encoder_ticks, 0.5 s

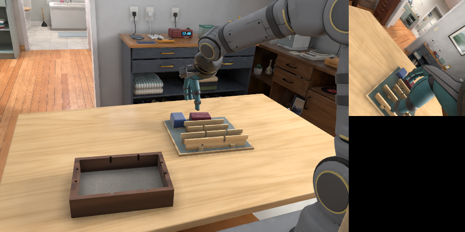R joints 2 10 16 106 -29 33 35, 527 82 180, -1 -7 -100, 100 -4 -1, 62, tips 13 2 104, 18 76 105, 3 77 105. Torso joints 480. Base. Camera -178 414 503, 84 -33 -43, -34 -94 6
2065,2164,2233,3253,1714,2420,2443,62,13,2,104,18,76,105,3,77,105,480,0,0,2048

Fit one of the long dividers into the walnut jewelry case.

2076,2305,2112,3256,1555,2277,2514,22,13,23,105,18,57,106,3,57,105,480,0,0,2048
